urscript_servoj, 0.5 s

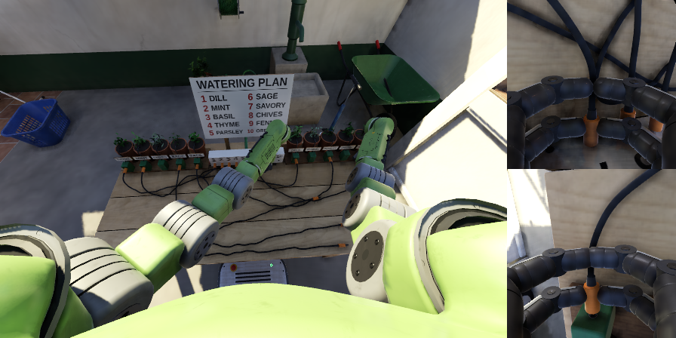R joints 34 49 -1 42 133 99 27, 547 -606 42, -6 -31 -95, 0 95 -31, 0, tips 18 -5 130, 18 3 130, -18 12 129, -18 -12 130. L joints -34 46 7 35 123 125 81, 550 -53 41, -6 30 -95, -2 95 31, 0, tips 19 8 131, 18 -7 131, -18 -11 129, -18 12 129. Torso joints 731. Base. Camera 104 -7 763, 52 -3 -85, -6 -100 0
servoj([0.6019, 0.8512, -0.0173, 0.7336, 2.3163, 1.7241, 0.4744]) # right
rq_move(255) # right
set_thumb([0.018, -0.005, 0.130]) # right
set_index([0.018, 0.003, 0.130]) # right
set_middle([-0.018, 0.012, 0.129]) # right
set_ring([-0.018, -0.012, 0.130]) # right
servoj([-0.5931, 0.8078, 0.1186, 0.6088, 2.1504, 2.1843, 1.4063]) # left
rq_move(255) # left
set_thumb([0.019, 0.008, 0.131]) # left
set_index([0.018, -0.007, 0.131]) # left
set_middle([-0.018, -0.011, 0.129]) # left
set_ring([-0.018, 0.012, 0.129]) # left
set_torso([0.731])
set_base([0.000, 0.000, 0.0000])

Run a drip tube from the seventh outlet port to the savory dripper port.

servoj([0.5924, 0.9209, -0.0556, 0.6541, 2.3360, 1.6688, 0.5210]) # right
rq_move(254) # right
set_thumb([0.018, 0.013, 0.115]) # right
set_index([0.018, -0.025, 0.104]) # right
set_middle([-0.018, -0.016, 0.107]) # right
set_ring([-0.018, 0.017, 0.107]) # right
servoj([-0.5946, 0.8112, 0.1122, 0.6050, 2.1544, 2.1801, 1.4114]) # left
set_thumb([0.019, -0.012, 0.114]) # left
set_index([0.018, 0.023, 0.104]) # left
set_middle([-0.018, 0.016, 0.108]) # left
set_ring([-0.018, -0.016, 0.108]) # left
set_base([0.000, 0.000, -0.0005])
